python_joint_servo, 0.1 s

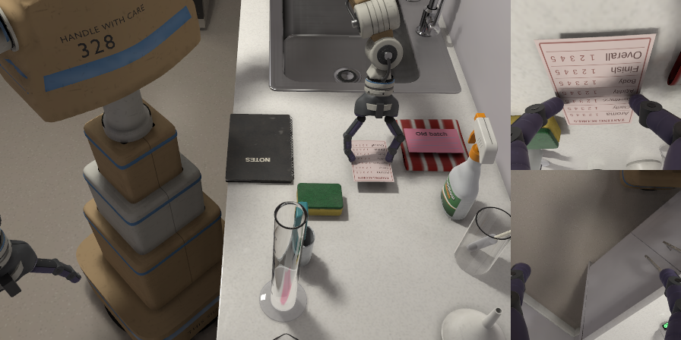R joints 130 1 135 77 54 48 103, 454 -427 1107, 0 0 -100, 0 100 0, 126, tips 0 -74 146, 0 74 147. L joints 100 36 -125 72 -38 18 -1, 550 296 952, 29 -29 -91, 71 70 0, 66, tips 0 42 146, 0 -41 147. Torso joints 568. Camera 913 -405 1805, -46 44 -77, 69 72 0
right.servo_j([2.262, 0.015, 2.352, 1.340, 0.943, 0.831, 1.792])
right.gripper.move(0.126)
right.move_thumb(0.000, -0.074, 0.146)
right.move_index(0.000, 0.074, 0.147)
left.servo_j([1.746, 0.633, -2.187, 1.254, -0.671, 0.315, -0.015])
left.gripper.move(0.066)
left.move_thumb(0.000, 0.042, 0.146)
left.move_index(0.000, -0.041, 0.147)
torso.move(0.568)

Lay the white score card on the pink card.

right.servo_j([2.261, 0.016, 2.352, 1.340, 0.943, 0.831, 1.792])
left.servo_j([1.748, 0.631, -2.187, 1.250, -0.675, 0.321, -0.016])
left.gripper.move(0.051)
left.move_thumb(0.000, 0.038, 0.146)
left.move_index(0.000, -0.036, 0.147)
